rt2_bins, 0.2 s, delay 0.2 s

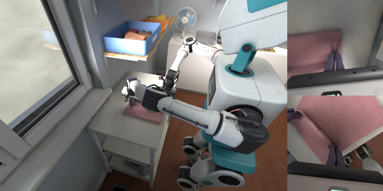R 394 -107 815, 17 21 -96, -75 -61 -27, 3. L 599 -76 818, 22 -24 -94, 98 4 22, 5. Base. Camera 254 578 1545, 27 -70 -66, -94 -34 -2

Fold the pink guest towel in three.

0 128 127 128 129 120 154 252 128 128 128 128 128 128 247 128 128 128
